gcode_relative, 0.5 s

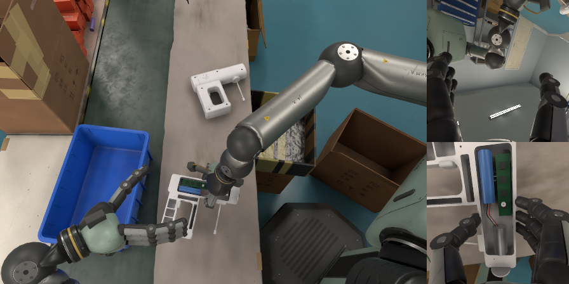R 462 246 834, 18 20 -96, 56 -83 -6, 49, tips 0 -34 145, 23 33 147, 0 33 146, -23 31 147. L 461 384 1120, -20 -96 -20, 97 -17 -17, 126, tips 0 76 145, 23 -74 147, 0 -74 147, -23 -74 147. Camera 293 411 1686, 29 -30 -91, -70 -71 1

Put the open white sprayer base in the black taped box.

T1 G91 G1 X-6.8 Y-73.4 Z15.7 A0.3 B0.0 C-7.4 S33.9
